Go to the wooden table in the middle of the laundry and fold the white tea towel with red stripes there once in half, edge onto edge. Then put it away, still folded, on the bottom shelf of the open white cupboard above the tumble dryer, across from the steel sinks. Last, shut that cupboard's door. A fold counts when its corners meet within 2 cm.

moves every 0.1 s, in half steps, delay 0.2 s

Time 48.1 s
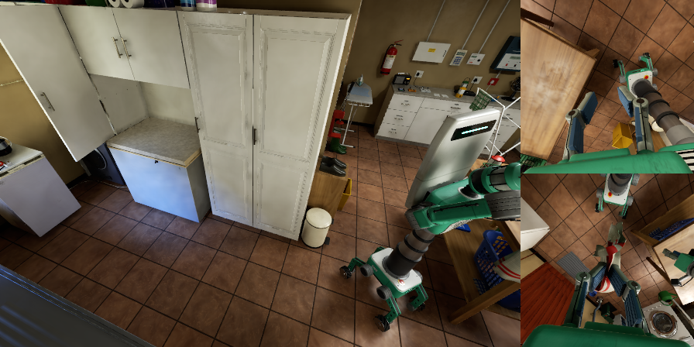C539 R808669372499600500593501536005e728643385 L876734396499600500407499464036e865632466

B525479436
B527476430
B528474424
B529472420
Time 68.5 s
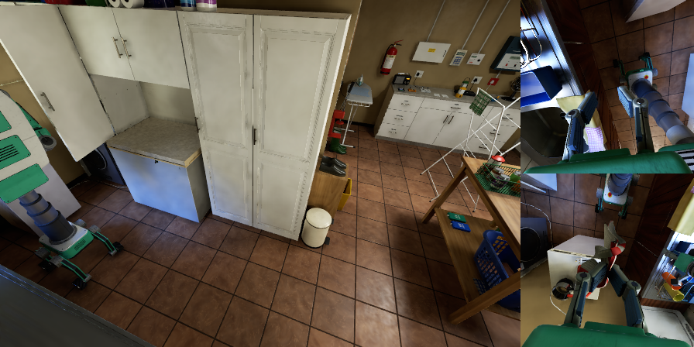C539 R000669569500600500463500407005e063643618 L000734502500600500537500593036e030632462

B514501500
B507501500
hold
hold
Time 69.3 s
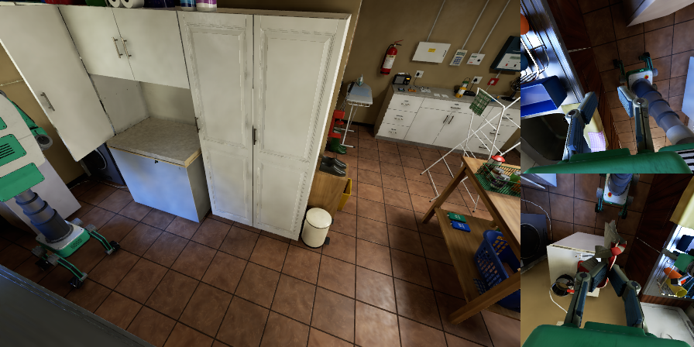C539 R000668572500600500463500407005e053643621 L000734505500600500537500593036e020632465

hold
hold
hold
hold
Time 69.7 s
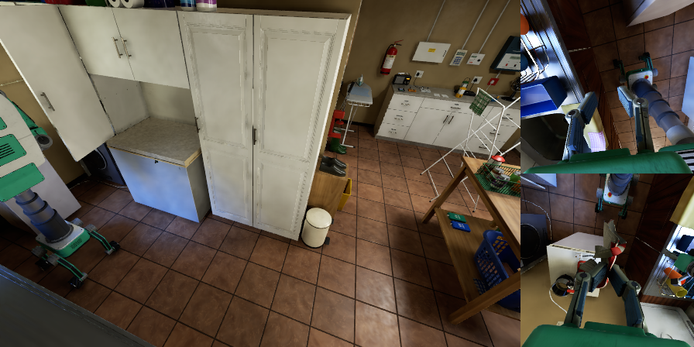C539 R000668572500600500463500407005e053643621 L000734505500600500537500593036e020632465

hold
hold
hold
hold
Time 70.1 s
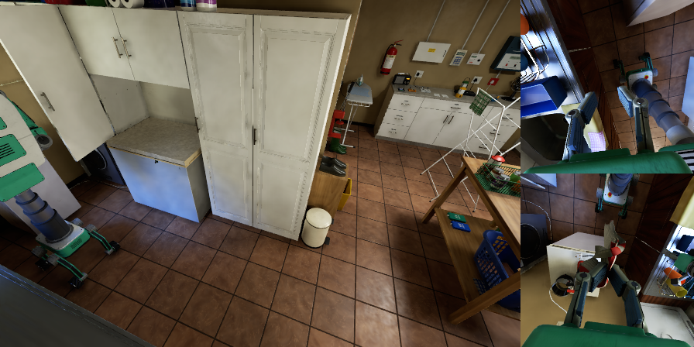C539 R000668572500600500463500407005e053643621 L000734505500600500537500593036e020632465

hold
hold
hold
hold
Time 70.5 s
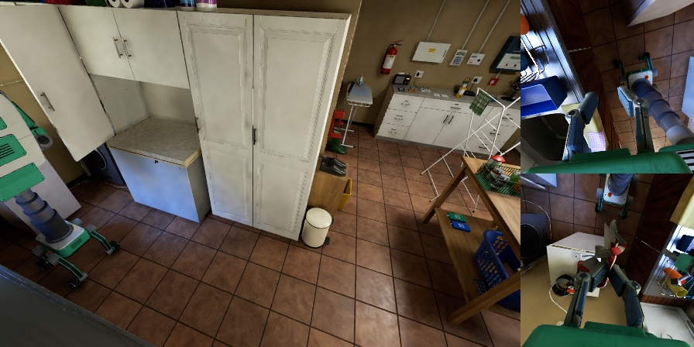C539 R000668572500600500463500407005e053643621 L000734505500600500537500593036e020632465

hold
hold
hold
hold
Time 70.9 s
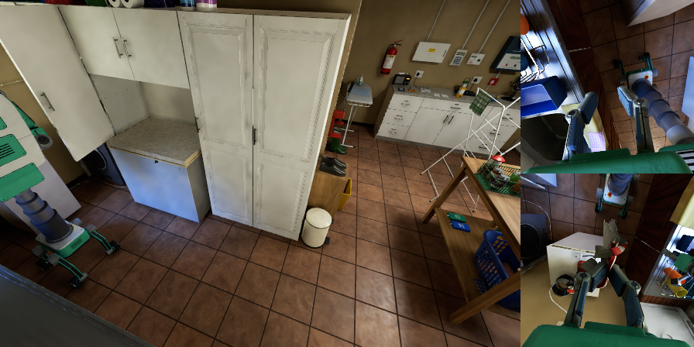C539 R000668572500600500463500407005e053643621 L000734505500600500537500593036e020632465

hold
hold
hold
hold
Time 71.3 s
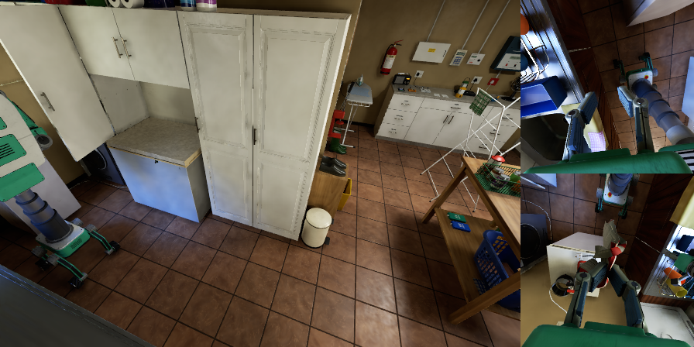C539 R000668572500600500463500407005e053643621 L000734505500600500537500593036e020632465

hold
hold
hold
hold
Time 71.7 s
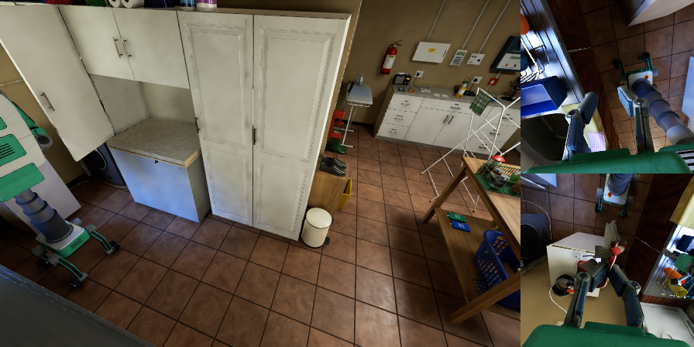C539 R000668572500600500463500407005e053643621 L000734505500600500537500593036e020632465

R501502502
R494518507500502500500
R484542515500504500500
R474570525498506500500e483518527
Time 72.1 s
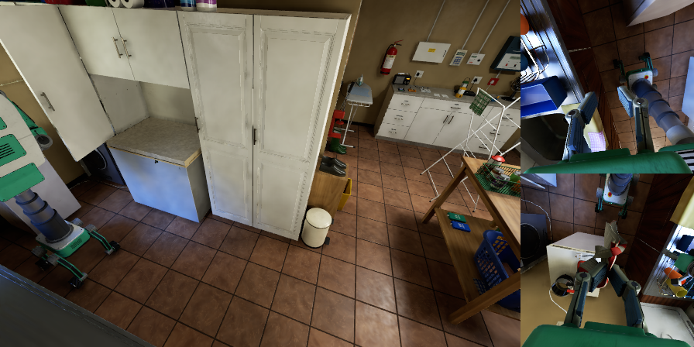C539 R000669572500600500463500407005e053643621 L000734505500600500537500593036e020632465

R469594536e483524537
R469618544498504500500e479530544
R474638551500502498500e479536553
R482658557500498498500e480540559
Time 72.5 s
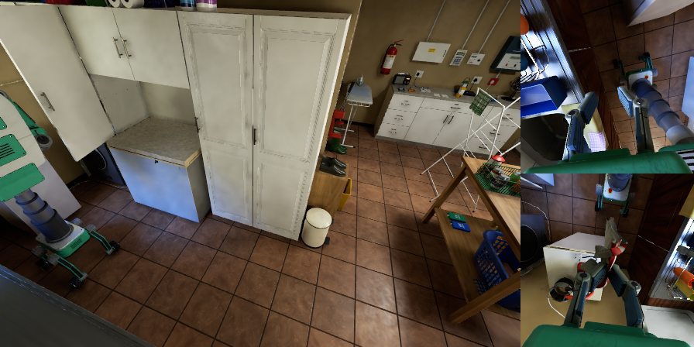C539 R000686577501600500460500408005e051646626 L000734505500600500537500593036e020632465

R500670560498492500500e487544565
R521674558498488500500e493544564
R544672556498484500500e498542559
R563662546499482498500e502536552
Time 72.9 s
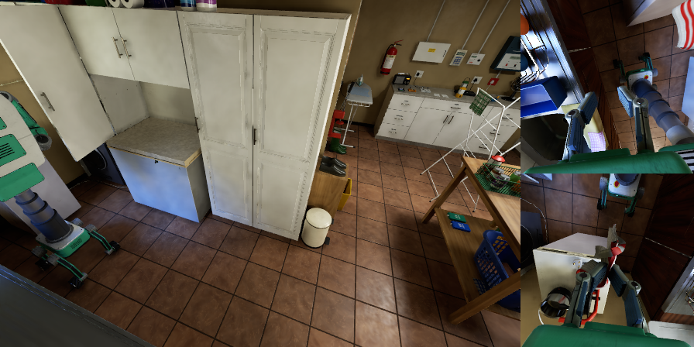C539 R000720589503600499463500407005e047654638 L000734505500600500537500593036e020632465

R582650536499480498500e504530542
R594634526500480498500e505522532
R603616516500482498500e503514521
R603596506500484498500e500506508
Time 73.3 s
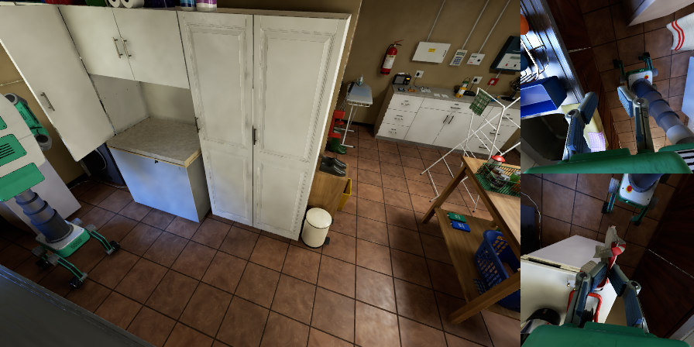C539 R000754598504600499476500403005e047661649 L000734505500600500537500593036e020632465

R601576499500486498500e499500498
R594558495500488498500e496496491
R583542495499492498500e495492486
R567530493498494500500
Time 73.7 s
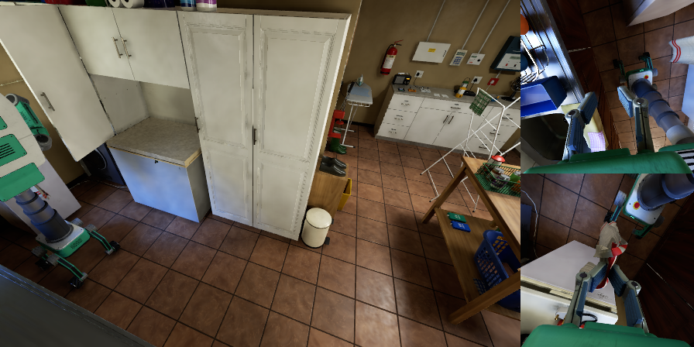C539 R015773599506600500487500401005e048662651 L000734505500600500537500593036e020632465

R551520494500494500500
R532510495
R515502497
hold
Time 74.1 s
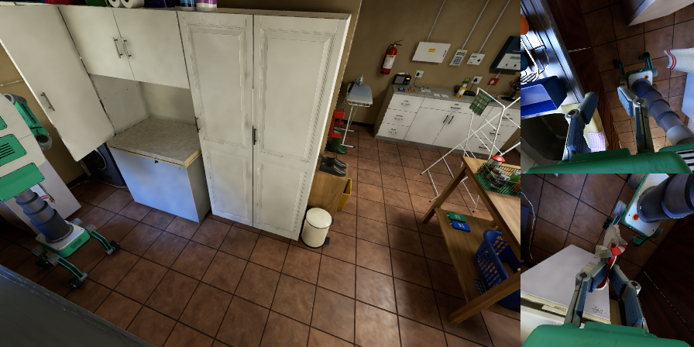C539 R027780598506600499491500400005e047660648 L000734505500600500537500593036e020632465

hold
hold
hold
hold
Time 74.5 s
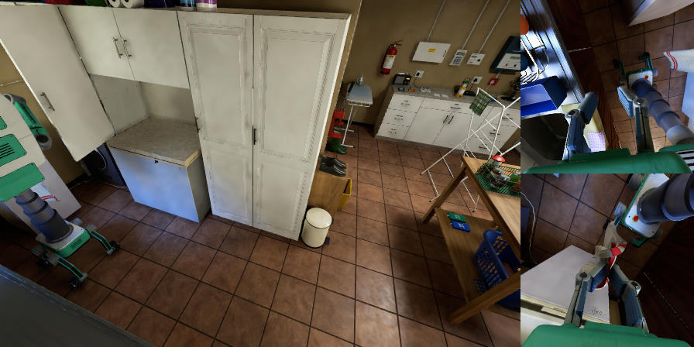C539 R028780598506600499491500400005e047660647 L000734505500600500537500593036e020632465

R499498498
hold
hold
hold
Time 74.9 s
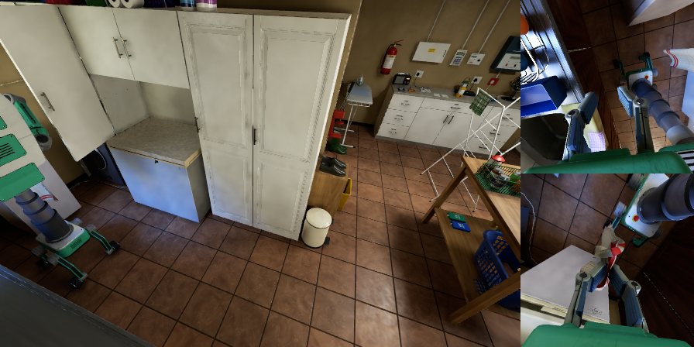C539 R028780598506600499491500400005e047660647 L000734505500600500537500593036e020632465

R502496500
R492500506500502502500e502498499
R470506522498506510500e505494497
R444512544497510520500e507490496
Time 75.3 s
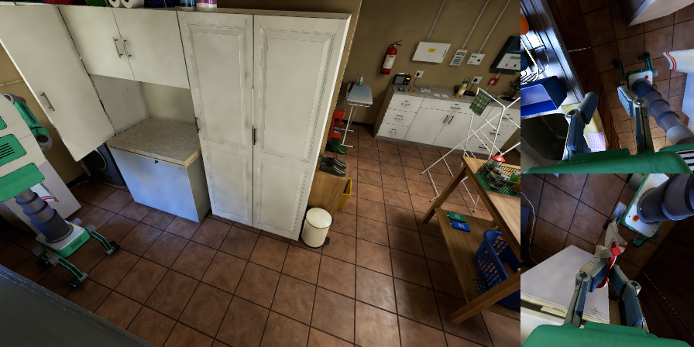C539 R028780598506600499491500400005e047660647 L000734505500600500537500593036e020632465

R424512570500514527500e512486495
R419510590501514531500e512482491
R423500601500512533500e515478487
R437492602501508529500e515478487
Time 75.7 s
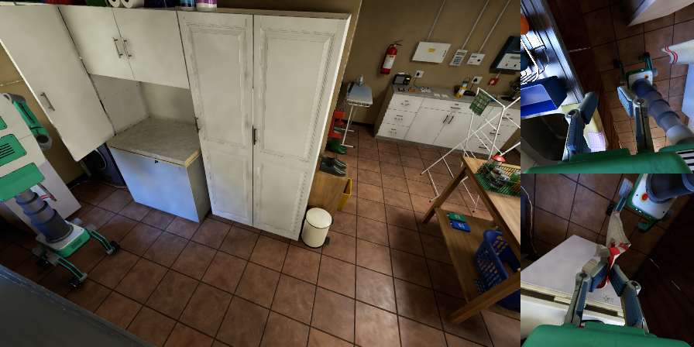C539 R015783609492600498484497401005e048658646 L000734505500600500537500593036e020632465

R455486588503506523500e513482489
R473488561503504515500e508488492
R489490530
hold
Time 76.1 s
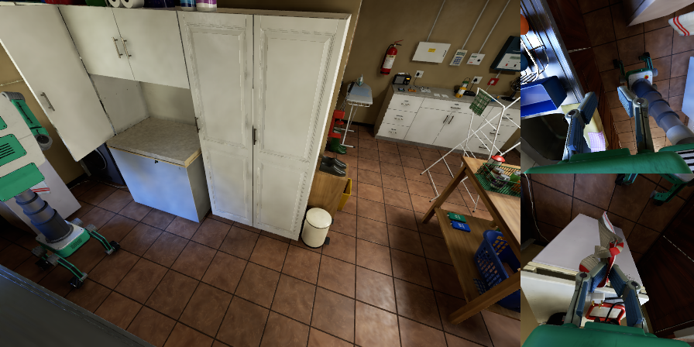C539 R003782628474597499479493402005e052654645 L000734505500600500537500593036e020632465

R500496500
hold
hold
R501496502500500502500
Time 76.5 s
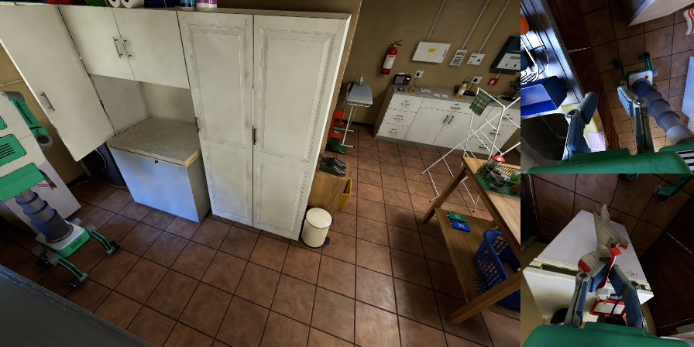C539 R002781630473596500479494402005e052653644 L000734505500600500537500593036e020632465

R495492521501500506500e503502503
R485486554502500511500e510496502
R479478590503500515500e516492502
R483468617504500517500e522488503
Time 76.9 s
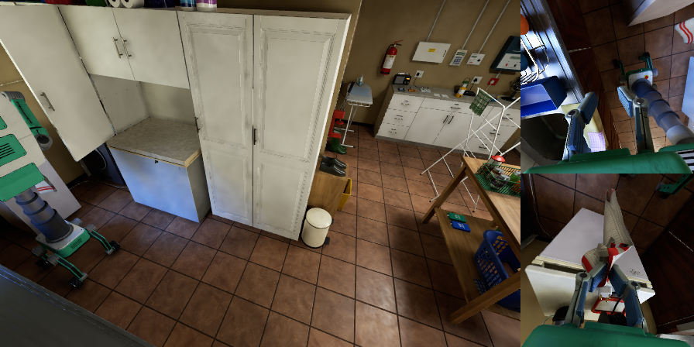C539 R000781633470595500479493402005e053653644 L000734505500600500537500593036e020632465

R496460629507498516500e526486504
R513456626505498512500e528486504
R527462605505498505500
R526472574
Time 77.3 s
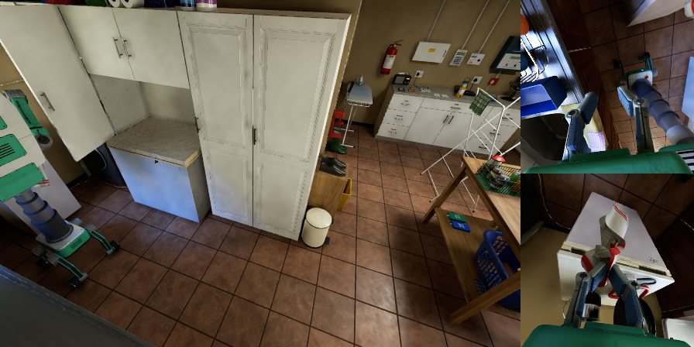C539 R000775657460592502481493402005e058651645 L000734505500600500537500593036e020632465

R514484536
R506494510502500500500
R500496498
hold
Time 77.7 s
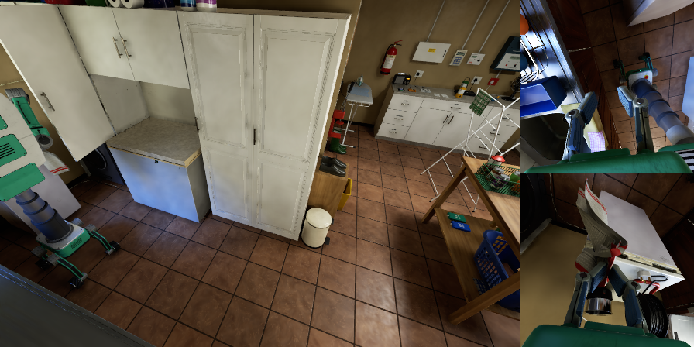C539 R001770671458591503482494402005e062648645 L000734505500600500537500593036e020632465

hold
hold
hold
R501496494
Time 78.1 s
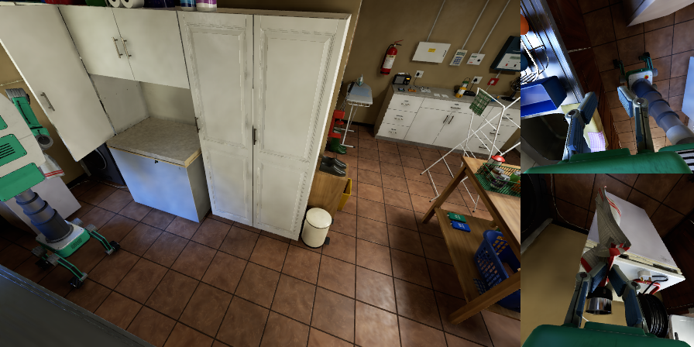C539 R001770671458591503481495402005e062648646 L000734505500600500537500593036e020632465

hold
hold
hold
R502496499
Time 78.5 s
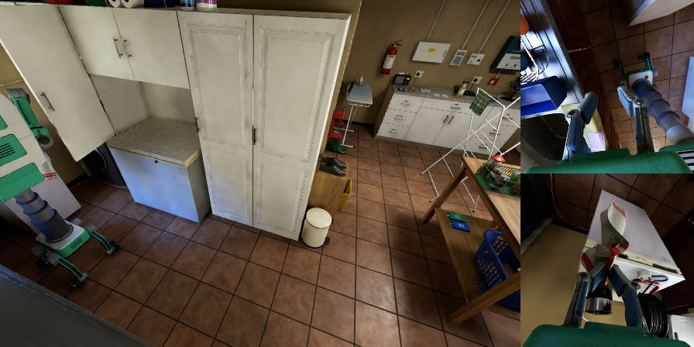C539 R001770670458591503481495402005e063648646 L000734505500600500537500593036e020632465

R505494505500500498500
R512490519499498496500
R522486536499498494500
R536478556500500492500
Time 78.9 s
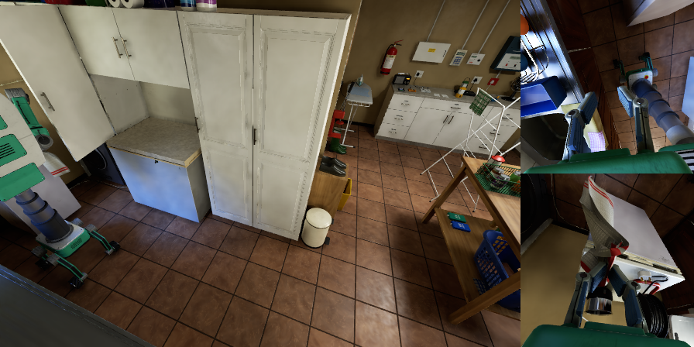C539 R002770671459591503482495402005e062648645 L000734505500600500537500593036e020632465

R555468573499500487500
R575458590500498484500
R599446602500498482500
R627434606499502479500
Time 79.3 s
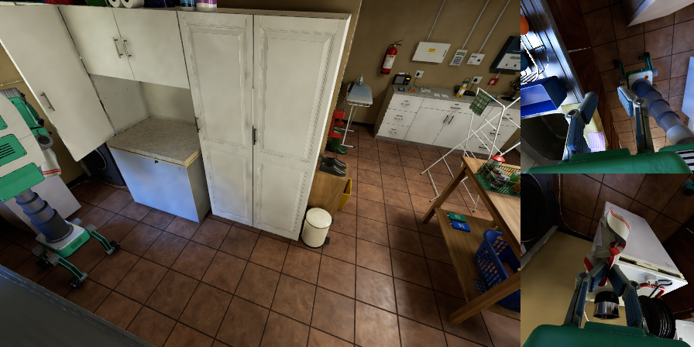C539 R010765684466594502482495402005e059647641 L000734505500600500537500593036e020632465

R651422599497504477500
R668412587498506475500
R675406568498510475500e531484497
R674404545499514477500e531484491
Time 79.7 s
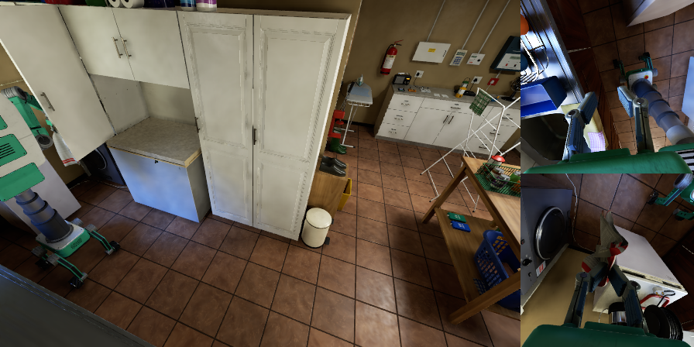C539 R037752706479598501481497402005e063645641 L000734505500600500537500593036e020632465

R660408526499514479500e529482488
R639416510498514483500e527484490
R615430500497514485500
R586448494496512489500
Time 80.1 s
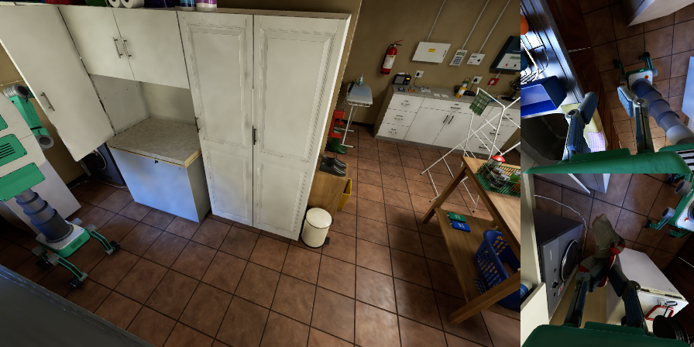C539 R071733715494600501471499404005e072641639 L000733505500600500537500593036e020632465

R555466492498508491500
R526482496
hold
hold
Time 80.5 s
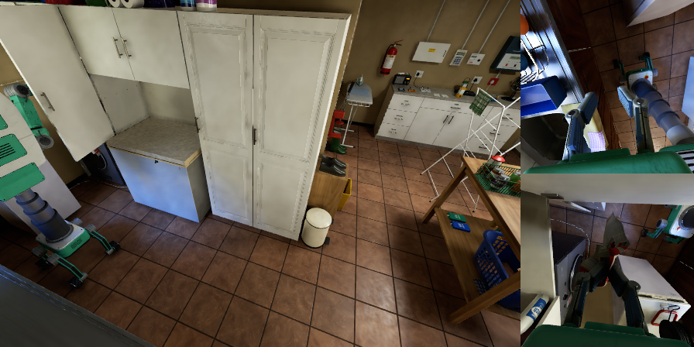C539 R087724715501600499464500407005e076638637 L000734505500600500537500593036e020632465

hold
hold
R501496496
hold
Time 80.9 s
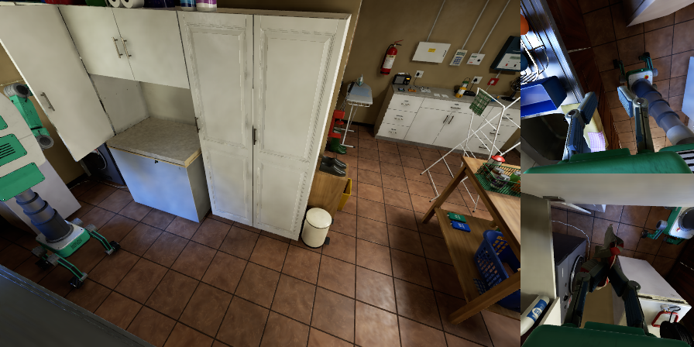C539 R087724715501600499464500407005e076638637 L000734505500600500537500593036e020632465

R501500496 L501502496
R501512496e497518503 L501514496e498518501
R501528496e498536501 L503528497e500534502
R500540498e497548503 L502542499e499546504
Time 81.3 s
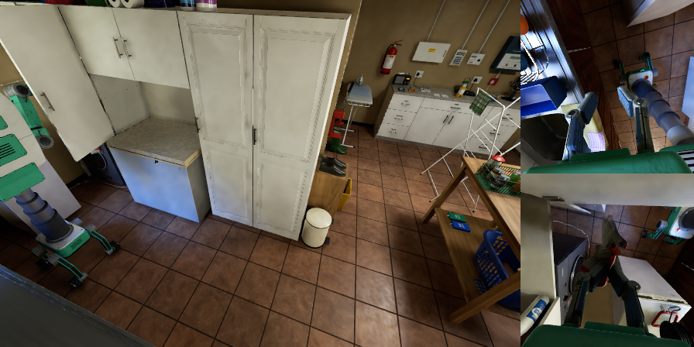C539 R087724715501600499464500407005e076638637 L000734505500600500537500593036e020632465

R500548498e499548506 L500550498e494546507
R502548499e499546506 L500550498e492546506
R503542497e499544504 L501544496e495544503
R501538496e500544502 L503540497e498544501
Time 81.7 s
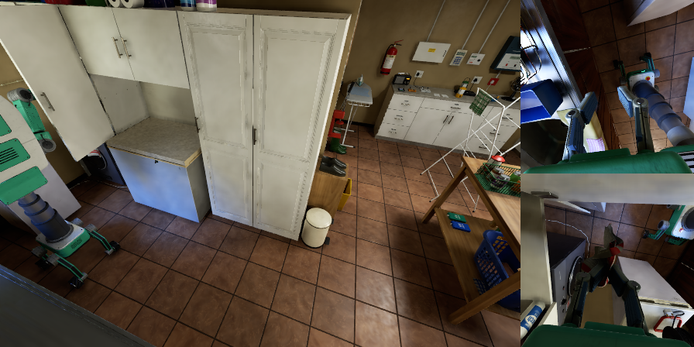C539 R087734715501600499464499407005e076647637 L000744505500600500537500593036e020640465

R501540496e499546504 L503542497e498544501
R500540498e497546503 L500542498e497544503
R500538498e497546503 L500540498e497544503
R501536496e500544502 L500538498e500544502
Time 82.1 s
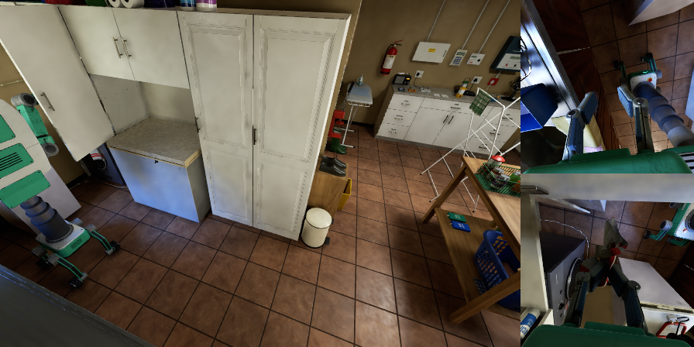C539 R087744715501600499464500407005e076655638 L000753505500600500537500593036e019649465

R503540497e500546502 L503540497e498544501
R503538497e499546504 L501540496e498544501
R500534498e498544501 L501536496e500544500
R500522498e499538498 L500524498e504538499
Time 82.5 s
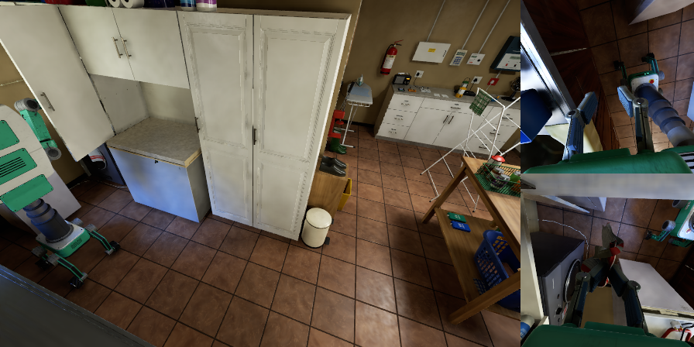C539 R087753715501600499464500407005e076665638 L000762505500600500537500593036e019658465

Re498522500
hold
hold
hold
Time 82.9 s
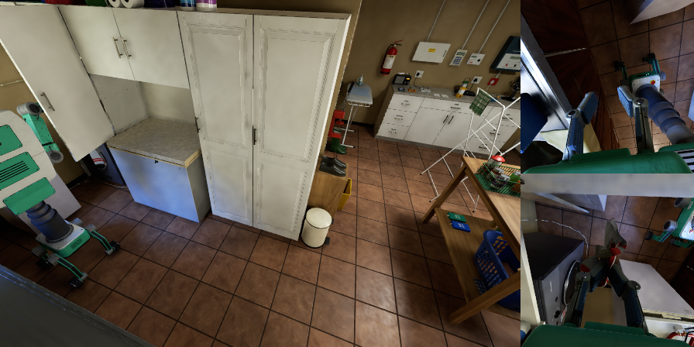C539 R087757715501600499464500407005e076672637 L000766505500600500537500593036e020665465

hold
hold
hold
hold
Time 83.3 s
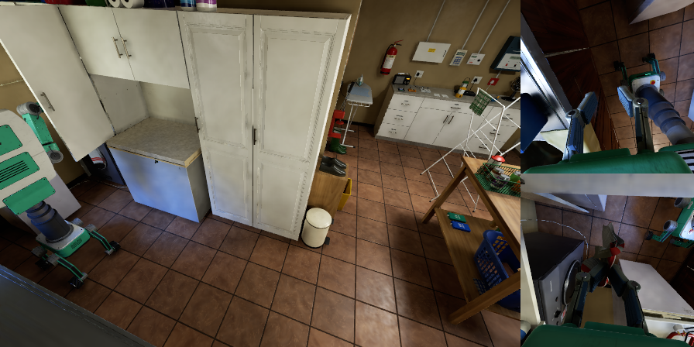C539 R087757715501600499464500407005e076671637 L000766505500600500537500593036e020665465

hold
hold
hold
hold
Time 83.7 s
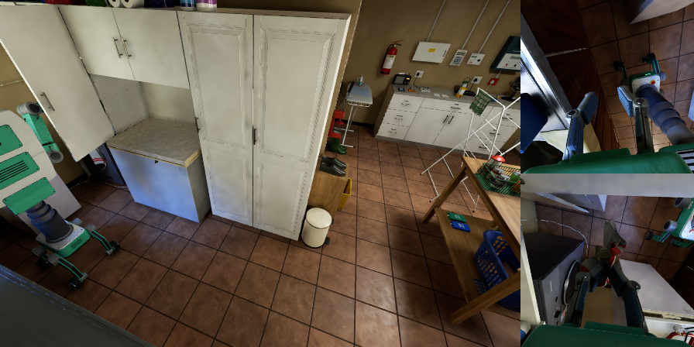C539 R087757715501600499464500407005e076672637 L000766505500600500537500593036e020665465

hold
hold
B501500500
B506500500
